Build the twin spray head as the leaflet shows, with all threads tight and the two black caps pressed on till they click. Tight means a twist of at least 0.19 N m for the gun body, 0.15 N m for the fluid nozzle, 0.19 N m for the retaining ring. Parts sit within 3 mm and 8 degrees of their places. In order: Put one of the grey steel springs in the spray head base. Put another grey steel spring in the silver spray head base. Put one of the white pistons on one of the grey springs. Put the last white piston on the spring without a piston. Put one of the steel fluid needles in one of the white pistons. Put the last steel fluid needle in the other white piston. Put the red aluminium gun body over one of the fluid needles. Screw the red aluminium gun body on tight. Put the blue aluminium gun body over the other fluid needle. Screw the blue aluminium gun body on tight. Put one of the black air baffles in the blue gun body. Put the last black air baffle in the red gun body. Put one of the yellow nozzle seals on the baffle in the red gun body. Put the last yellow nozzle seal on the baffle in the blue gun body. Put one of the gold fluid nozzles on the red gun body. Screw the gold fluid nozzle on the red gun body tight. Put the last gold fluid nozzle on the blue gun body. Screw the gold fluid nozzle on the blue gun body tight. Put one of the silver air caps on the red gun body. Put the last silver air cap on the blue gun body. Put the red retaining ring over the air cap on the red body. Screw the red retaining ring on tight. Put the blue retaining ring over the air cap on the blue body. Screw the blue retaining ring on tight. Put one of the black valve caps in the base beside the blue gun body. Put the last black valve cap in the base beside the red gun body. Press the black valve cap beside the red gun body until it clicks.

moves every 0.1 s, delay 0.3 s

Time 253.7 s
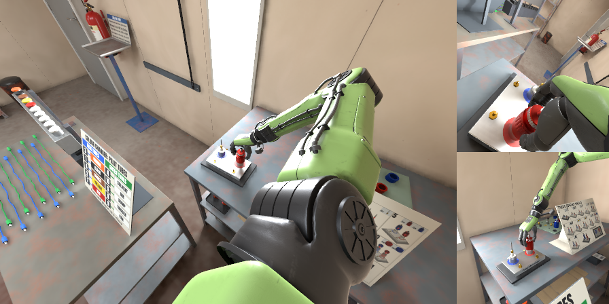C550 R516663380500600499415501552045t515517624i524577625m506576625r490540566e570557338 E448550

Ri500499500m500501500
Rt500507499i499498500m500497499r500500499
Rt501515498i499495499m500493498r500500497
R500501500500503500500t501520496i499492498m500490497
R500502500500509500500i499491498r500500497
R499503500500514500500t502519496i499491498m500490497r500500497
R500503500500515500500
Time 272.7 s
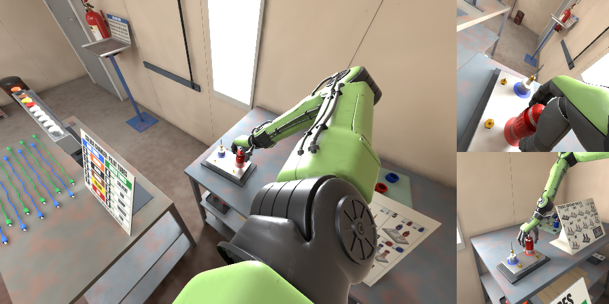C550 R516664380500600499433501575055t515512624i524582626m506582625r490540566e570557338 E448550

R500497500500489500500
hold
hold
hold
Rt500506500i500495500m500495500
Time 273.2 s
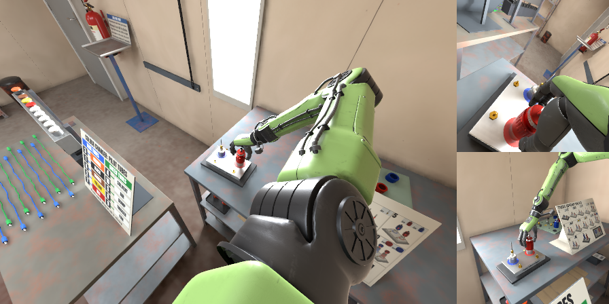C550 R516663380500600499415501552055t515511624i524582626m506582625r490540566e570557338 E448550

hold
Ri500495500m500495500
Rt500504500i500494500m500495500
Rt500504500i500494500m500495500
Ri500494500m500495500
Rt500499500i500499500m500498500
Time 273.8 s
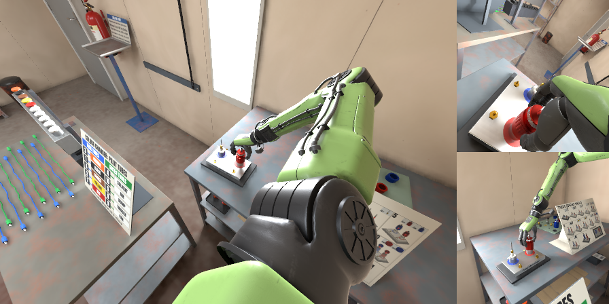C550 R516663380500600499414501552045t515517624i524577626m506577625r490540566e570557338 E448550

Rt501506499i499496499m500497499r500500499
Rt501514498i499493498m500494498r500500497
Rt502519496i499490498m500492497
Ri499490498r500500497
Rt502518496i498489498m500491497r500500497
R500500500500504500500
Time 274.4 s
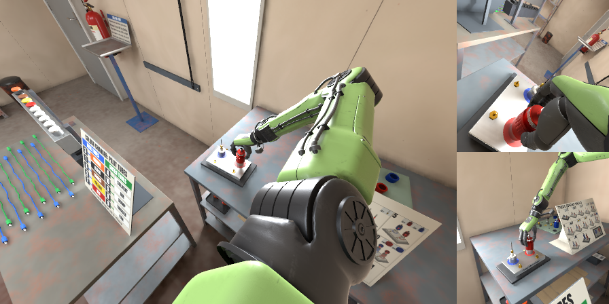C550 R516663380500600499414501552037t515520624i524572625m506572625r490540564e570557338 E448550

R499502500500509500500r500500497
R500502500500514500500
R500503500500515500500r500501497
R500503500500516500500
R500502499500516500500
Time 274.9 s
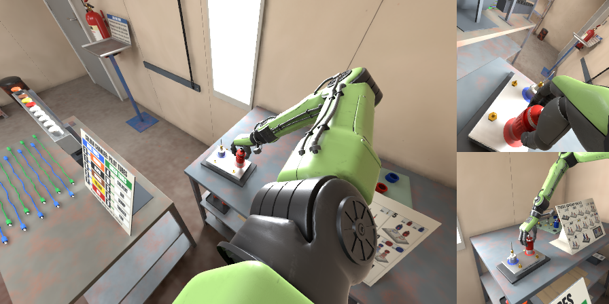C550 R515663380500600499419501559036t514520624i524571625m506572625r490540560e570557338 E448550

R501502499500515500500i499491498r500501499
R501502499500515500500
R501501499500516500500
R501500499500516500500t504519496m500493498r500501499
R501500499500516500500
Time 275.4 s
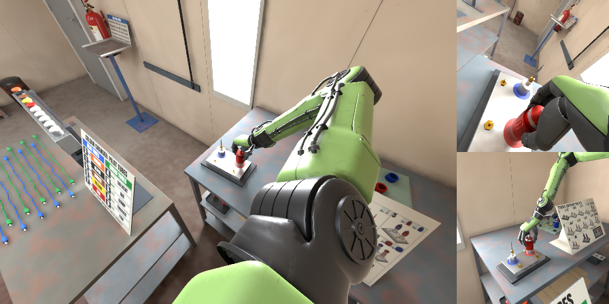C550 R515663380500600499438501578036t513519624i524571625m506571624r490542557e569557339 E448550

R500501499500516500500
R500501499500512500500
R500501499499506499500
Rt502510499i499495499m500496499
R500501499t501500500i500499500m500499500
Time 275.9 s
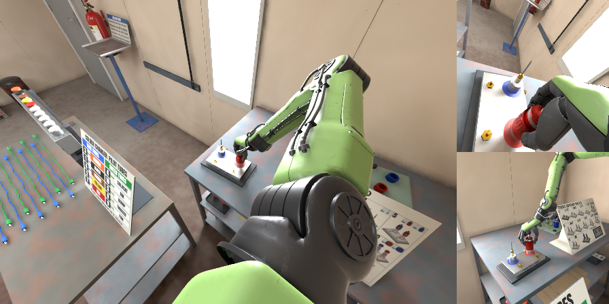C550 R516663380499600499460500592036t514520624i524571625m506572625r490543556e563553342 E448550

R500501499500500500500t500498500i500501500m500501500
Rt500498500i500503500m500503500
Rt500497500i500504500m500504500
Rt501493500i500509500m500508500r500499502
Rt501495500r500499505
Rr500499506
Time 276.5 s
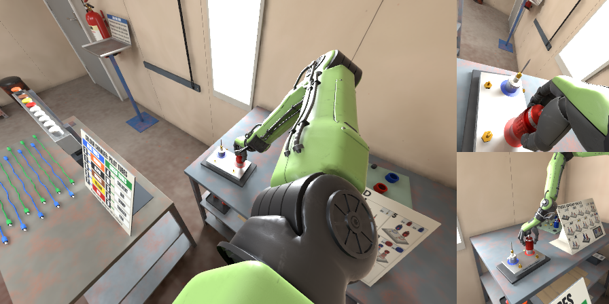C550 R516664380500600499465501594041t513518624i524574625m506574625r490543556e558551344 E448550

Rr500499506
Rt501499500r500499505
R500500500500496500500
R500499500500489500500r500499502
R501500500501484501500
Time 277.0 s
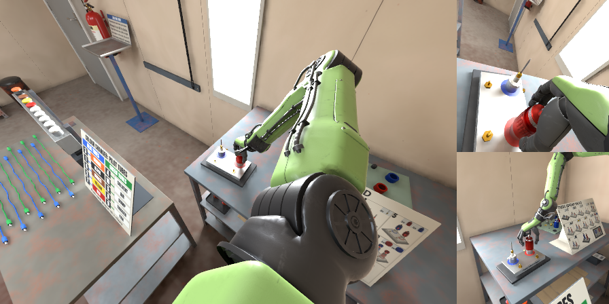C550 R516664380500600499465501594055t514512624i524582625m506582625r490541563e559551344 E448550

R501501500501482501500r500500501
R500502499500481501500
R499501500500481500500
R499501500500482500500
R500499500500482500500
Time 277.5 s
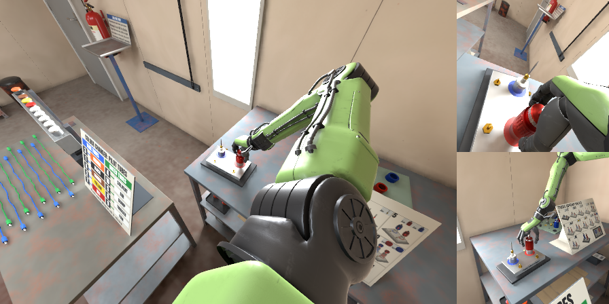C550 R515664380500600499444501583055t515512624i524582625m506582625r490540566e567556340 E448550

R501498500500482500500
R500497500500482500500
R500497500500486500500
R500498500500493500500
hold
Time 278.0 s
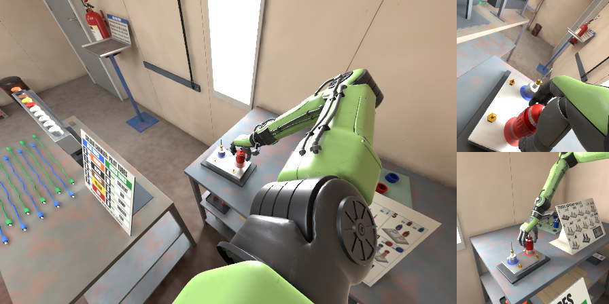C550 R516664380500600499420501560055t515512624i524582625m506582625r490540566e571558338 E448550

hold
Rt500505500i500496500m500496500
Ri500495500
Rt500505500i500495500m500496500
Rt500504500i500495500m500496500
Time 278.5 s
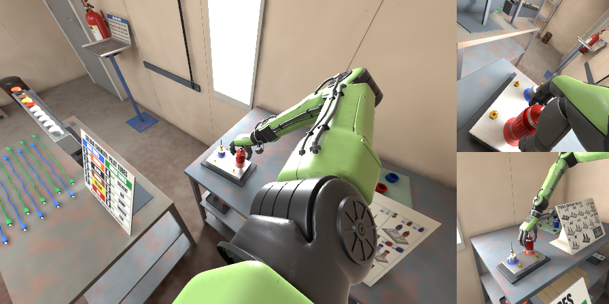C550 R516663380500600499415501552055t515512624i524582625m506582625r490540566e570557338 E448550

Rt500504500i500495500m500496500
Ri500494500m500496500
Rt500503501i500499500m500496501
Rt500502500i499498499m500499500
Rt500509499i499495499m500497499r500500498
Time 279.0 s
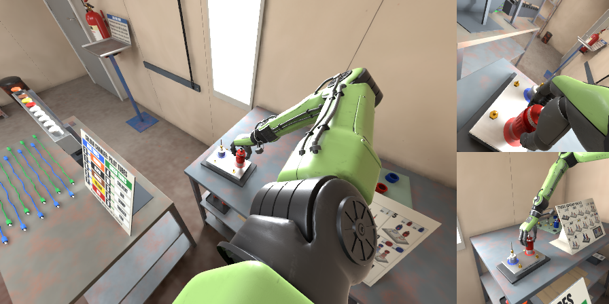C550 R516663380500600499415501552040t515519624i524574626m506575625r490540566e570557338 E448550

Rt501516496i499491498m500494497r500500497
Rt501518496i499490498m500492497r500500497
Rt501518496i499488498m500491498r500500497
R499500500500501500500r500500497
R499501500500506500500r500500497
R499502500500512500500r500500497
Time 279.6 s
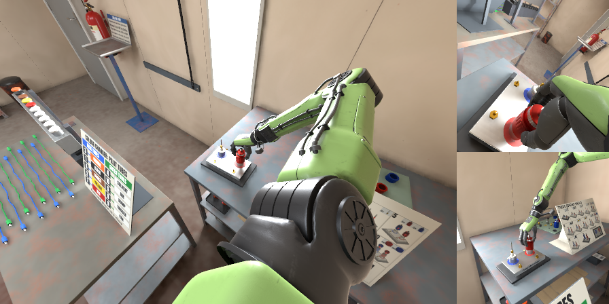C550 R516663380500600499415501552037t515521624i524573625m506573625r490540563e570557338 E448550

R500503500500515500500
R500503500500515500500t503519496i498491498r500501497
R501503500500515500500
R501502500500516500500
R501502500500516500500t504519496r500501499
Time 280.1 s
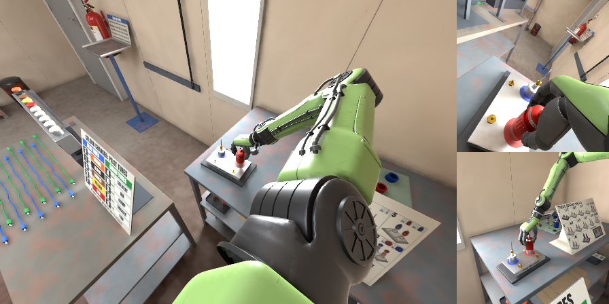C550 R515663380500600499423501563037t513520624i524571625m506572625r490540559e570558338 E448550

R501501499499516500500
R501501500499516500500
R501500500500516500500
R501500500500516499500
R500501500500514499500t504520496r500501499
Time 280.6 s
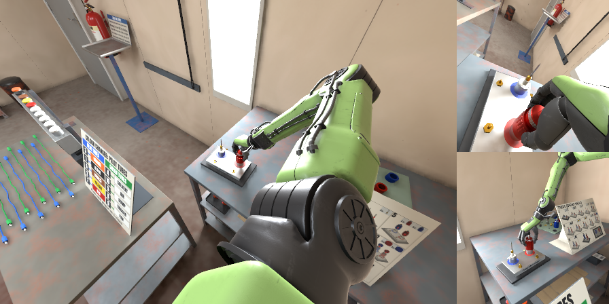C550 R515663380499600499445501584037t514520624i524572625m506572625r490542556e568556339 E448550

R500501500500509500500t504516497i499492499m500493498
Rt502510498i500495499m500496499
Rt501504500i500499500m500499500r500500501
Rt500499500i500501500m500501500r500499501
Rt500498500i499502500m500502500
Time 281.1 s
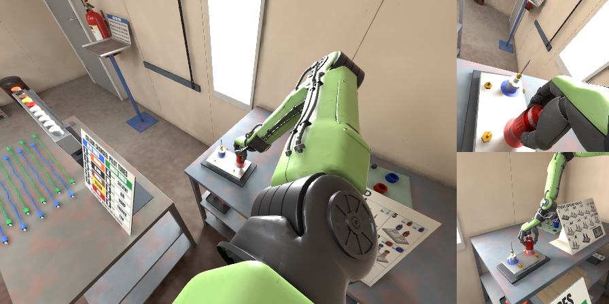C550 R516663380499600499465501594037t515520624i524572625m506572625r490543555e560552344 E448550

Rt500497500i500503500m500503500
Rt500496500i500504500m500504500
Rt500494500i500507500m500507500r500499504
Rr500498506
Rr500498506
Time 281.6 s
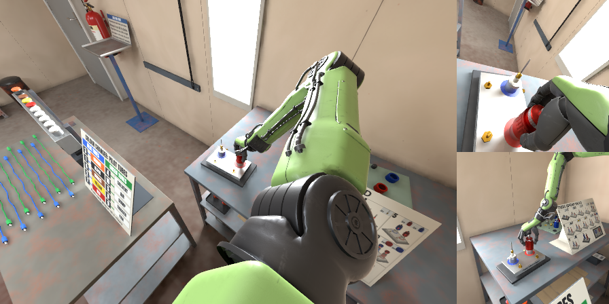C550 R516663380499600499465501594043t515517624i524575625m506576625r490542556e560552344 E448550

Rt500499500r500499505
R500500500500499500500r500500504
R500500500500493500500
R500500500500486500500
R500501499500482500500
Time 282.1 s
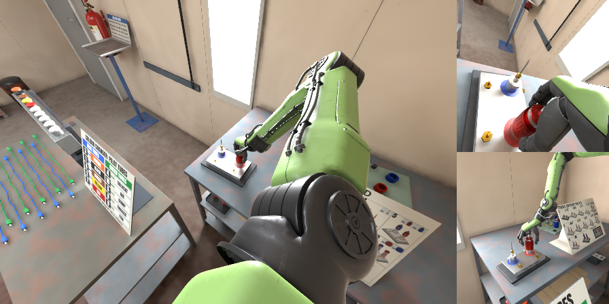C550 R516664380499600499464501593055t515511624i524581625m506582625r490540564e560552344 E448550

R500501500500481500500
R500501500500482500500
R499501500500482500500
R499500500500482501500
R500499500500482501500
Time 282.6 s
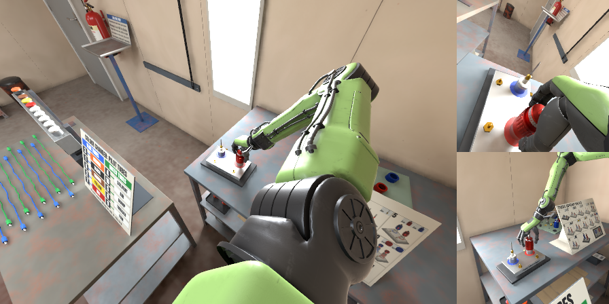C550 R515664380500600499441501581055t515511624i524581625m506582625r490540566e567556340 E448550

R501497500500482500500
R500496500500483500500
R499497500500489500500
hold
hold
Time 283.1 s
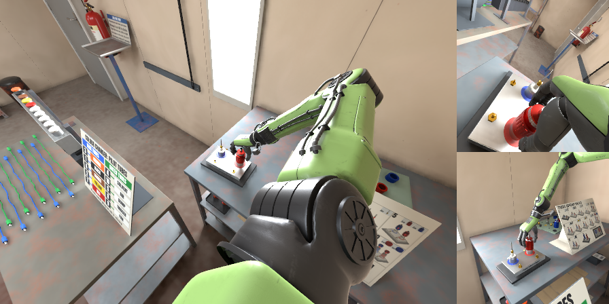C550 R515663380500600499418501558055t515511624i524581625m506582625r490540566e570558338 E448550

hold
Rt500505500i500495500m500495500
hold
Rt500505500i500495500m500495500
Rt500504500i500495500m500495500
Rt500504500i500495500m500495500
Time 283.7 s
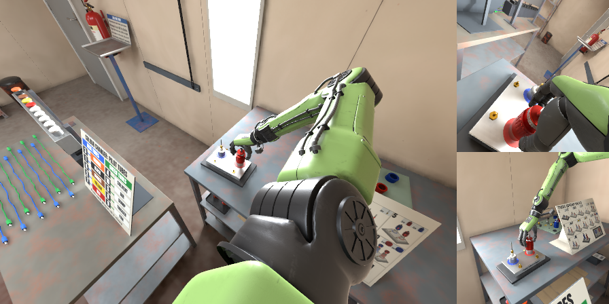C550 R515663380500600499415501552050t515514624i524579625m506579625r490540566e570557338 E448550

Rt500504500i500495500m500495500
Rt500504500i500495500m500495500
Rt501506499i500497499m500498499
Rt501513498i499494499m500495498r500500497
Rt502519496i499492498m500492497
Rt501518496r500500497
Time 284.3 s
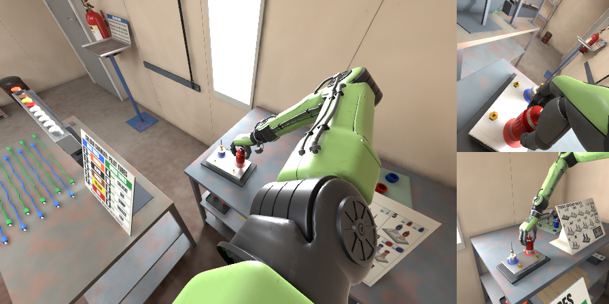C550 R515663380500600499415501552039t515518625i524572626m506572626r490540566e570557338 E448550

Rt501519496i499489498m500490498r500500497
R500501500500503500500
R500502500500509500500m500490497r500500497
R500503500500513500500
R500504500500515500500r500501497
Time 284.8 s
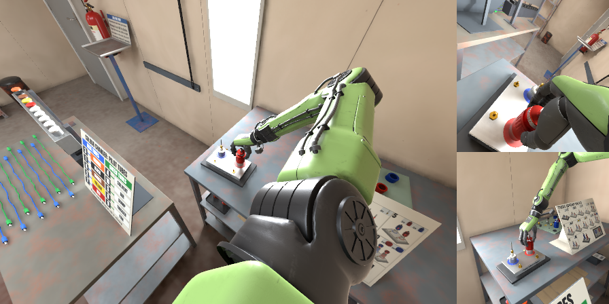C550 R515663380500600499415501553036t515520624i524571625m506572625r490540561e570557338 E448550

R501504500500516500500
R501503500500516500500
R501503499500516500500t504520496i498492498m500492498r500501498
R501502499500516500500
R502501499499516500500
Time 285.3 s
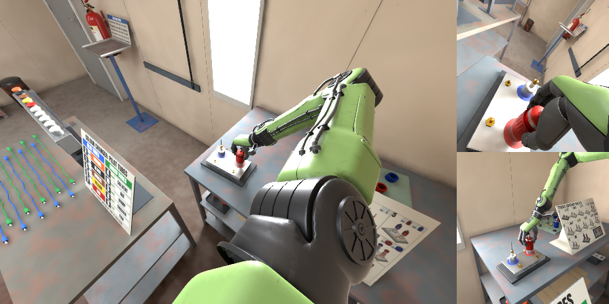C550 R515663381500600499430500571036t513519624i524570625m506571625r490541558e570558339 E448550

R502501499499516499500
R501501499500515499500
R501502499500515500500
R501502499500512500500t505520496i499490498r500501500
R501502499500507500500
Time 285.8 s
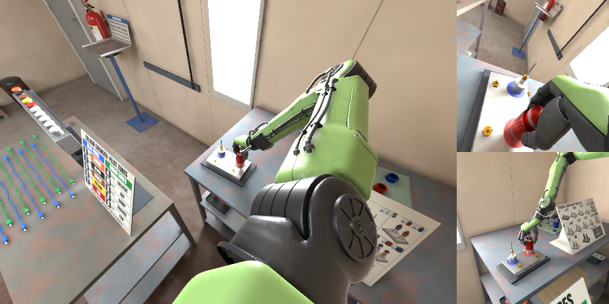C550 R516663380500600499452501588036t514520624i524571625m506572625r490542556e566555341 E448550

Rt502510498i499495499m500495499
Rt499500500i499500500m500500501r500499500
Rt499498500i500502500m500502500
Rt499497500i500503500m500503500
R500501499t500497500i500503500m500503499
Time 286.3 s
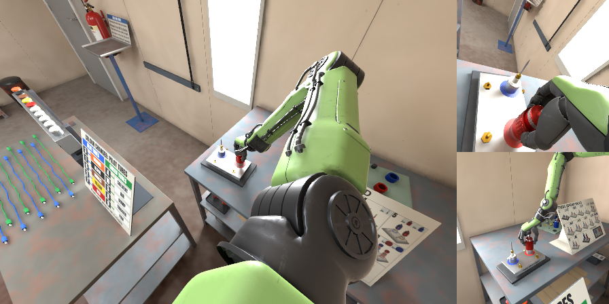C550 R516663380499600500465500594036t515520624i524571625m506572625r490543556e560552344 E448550

Rt500493500i500508500m500507500r500499502
Rt501495500r500499505
Rm500505500r500500507
Rr500499506
Rr500499505
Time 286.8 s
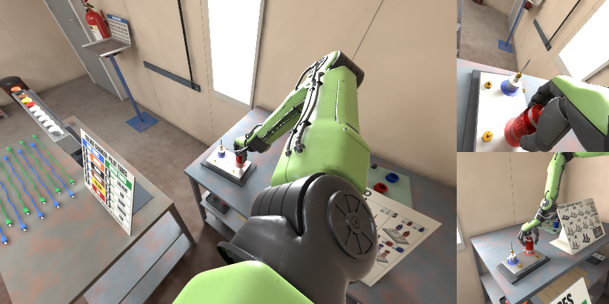C550 R516663380499600499465501594047t514515624i524577625m506577625r490542556e560552344 E448550

R500500500500496500500
R500499500500489500500
R500500500500483500500
R501501500500481500500
R500501500500482500500
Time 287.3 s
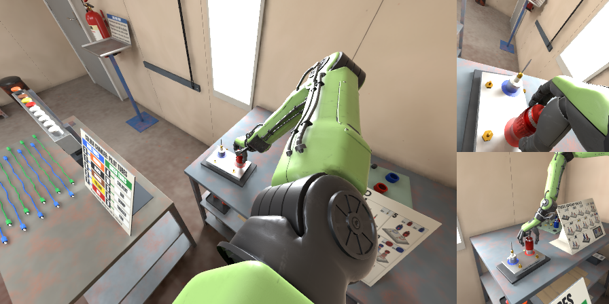C550 R516663380500600499461501592055t515512624i524581625m506582625r490540565e561552343 E448550

R499501500500482501500
R499500500500482501500
R500499500500482500500
R500498500500482500500
R500497500500482500500
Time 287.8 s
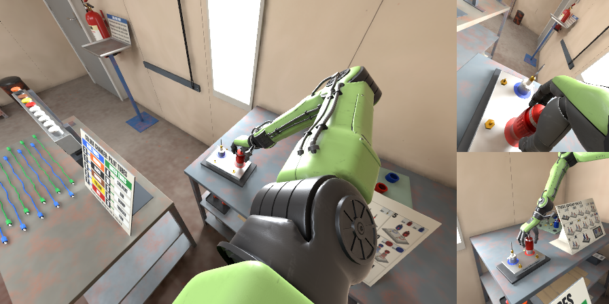C550 R516664380500600499434501575055t515512624i524581625m506582625r490540566e570557338 E448550

R500497500500485500500
hold
hold
hold
Rt500505500i500495500m500495500
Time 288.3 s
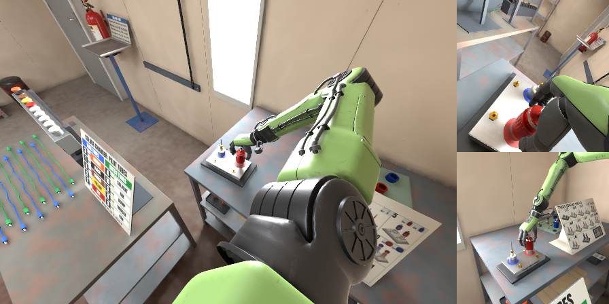C550 R515663380500600499415501552055t515512624i524581625m506582625r490540566e570557338 E448550

hold
Rt500505500i500495500m500495500
Rt500504500i500495500m500495500
Rt500504500i500495500m500495500
Rt500504500i500495500m500495500
Rt500499500i500499500m500495500
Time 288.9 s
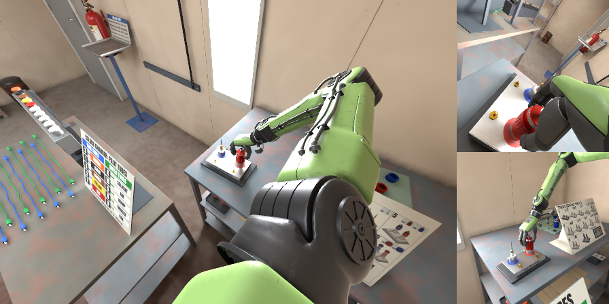C550 R515663380500600499415501552044t515517624i524576625m506577625r490540566e570557338 E448550

Rt501504499i499498499m500499499
Rt501512498i499494499m500496499r500501498
Rt502519496i499491498m500493497r500500497
Rr500500497
Rt502519496i499490498m500491497r500500497
R499500500500503500500r500500497
R500502500500509500500r500500497
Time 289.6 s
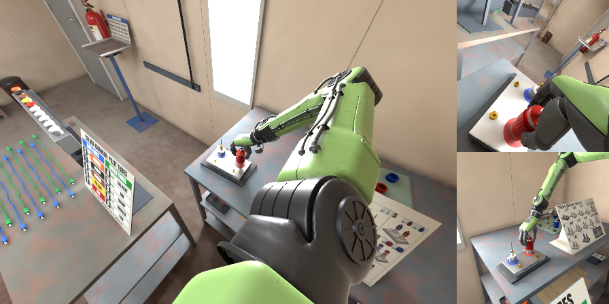C550 R515663380500600499415501552037t515520624i524572625m506573625r490541564e570557338 E448550

R500502500500514500500r500501497
R500502500500516500500
R500503500500516500500
R500502500500515500500r500501498
R501502500500515500500
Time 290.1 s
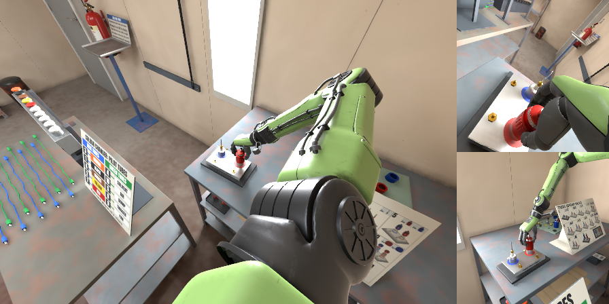C550 R515663380500600499421501561037t514520624i524572625m506572624r490541559e570557338 E448550

R501501499500516500500
R501501499500516500500
R501500500500516500500
R501500500500516499500
R500501499500516499500
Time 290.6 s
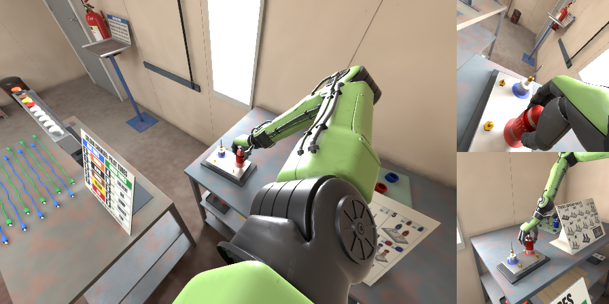C550 R515663380499600499440500580036t514520624i524571625m506572624r490542556e569557339 E448550

R500501499500512500500
R500501499
Rt502510498i499495499m500496499
Rt501500500i500500501m500499500
Rt500498500i500501500m500501500
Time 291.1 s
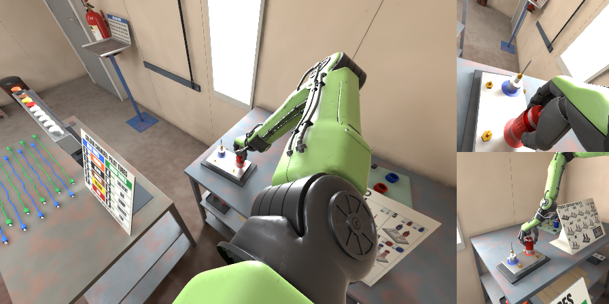C550 R516663380500600499463500593037t514520624i524571625m506572624r490542556e561552344 E448550

Rt500497500i500503500m500503500
Rt501497500i500504499m500504500
Rt501494500i500509500m500507500r500499502
R500500500i500507500r500499505
Rm500504500r500498506
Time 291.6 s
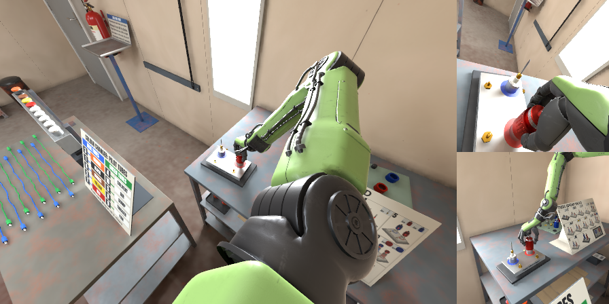C550 R516663380499600499464501593041t514518624i524574625m506574625r490542556e560552344 E448550

Rr500499506
Rr500500505
R500500500500496500500r500500503
R500499500500489500500
R500500500500484500500
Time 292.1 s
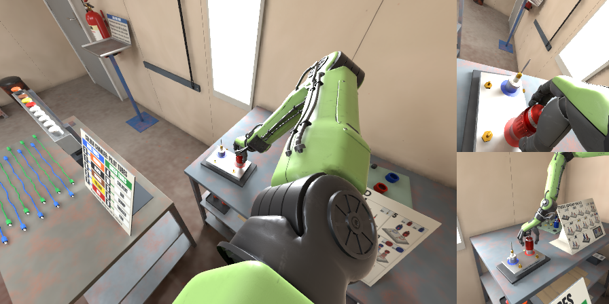C550 R516663380499600499464501593054t514512624i524582625m506581625r490540563e560552344 E448550

R500501499500482500500
R500501500500482500500
R499501500500482501500
R499500500500481501500
R500499500500481500500
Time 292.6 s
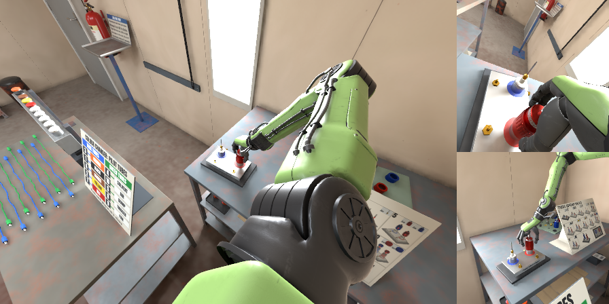C550 R516664380500600499447501585055t515512624i524582625m506581625r490540566e567555340 E448550

R501498500500482500500
R500497500500482500500
R500497500500486500500
R500498500500493500500
hold
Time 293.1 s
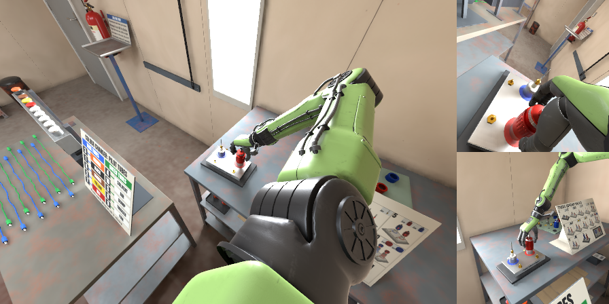C550 R515664380500600499422501562055t515512624i524582625m506581625r490540566e570558338 E448550

hold
Rt500505500i499496500m500496500
Rt500506500i499495500
Ri500495500m500496500
Rt500504500i500495500m500496500
Rt500504500i500495500m500496500
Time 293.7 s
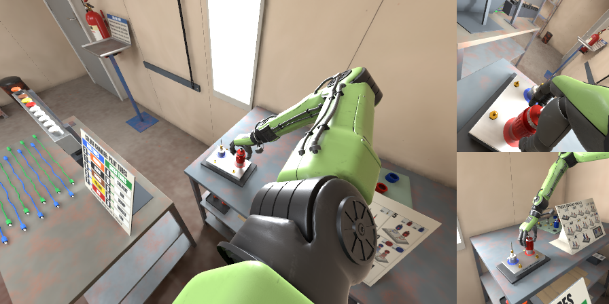C550 R516663380500600499415501552055t515512624i524582625m506581625r490540566e570557338 E448550

Ri500495500m500496500
Rt500499500i500495500m500496500
Rt501502500i500499500m500499500
Rt501510499i499496499m500497499r500500499
Rt501518497i499493498m500494498r500500497
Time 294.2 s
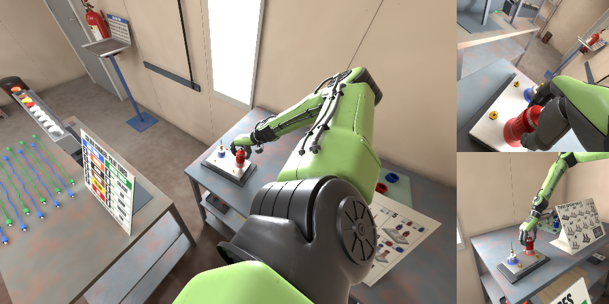C550 R516663380500600499415501552040t515518624i524573626m506574625r490540566e570557338 E448550

Rt501519496i499492498m500493498
Rt501519496i499490498m500491498r500500497
R500500500500501500500r500500497
R500501500500506500500
R500503499500512500500r500500497
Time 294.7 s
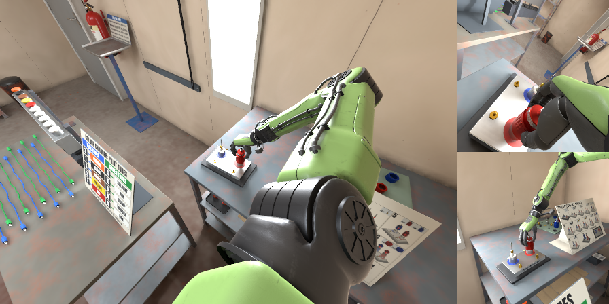C550 R516663380500600499415501552037t515520624i524572625m506573625r490540563e570557338 E448550

R500503500500515500500
R500503500500515500500t503519496r500501497
R501503500500515500500
R501503500500516500500
R501502500500516500500t504519496m499492498r500501499
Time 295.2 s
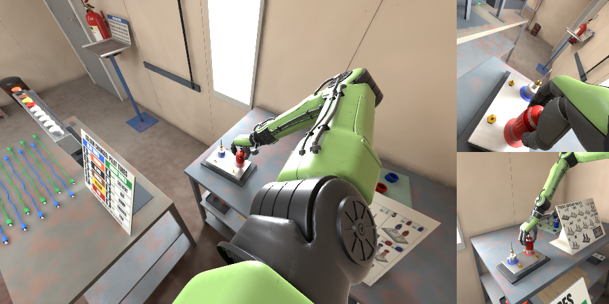C550 R515663380500600499424501565037t513520624i524571625m507573625r490540559e570558338 E448550

R501501500500516500500
R501501500500516500500
R501500500499516500500t505519496r500501499
R501501500499515499500
R500501500500514499500
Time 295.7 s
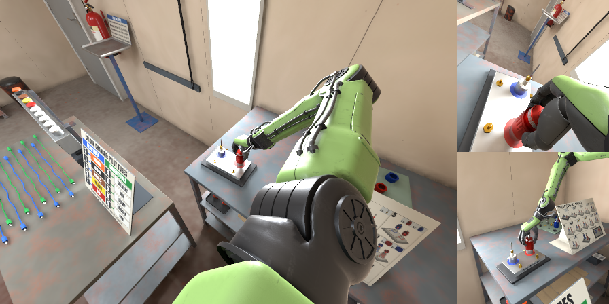C550 R515663380499600499445500584037t513520624i524571625m506572625r490542556e569556339 E448550

R500501499500510500500
Rt503514498i499493499m500494499
Rt501505500i500498500m500498500
Rt500499500i500501500m500501500
Rt500498500i500502500m500502500
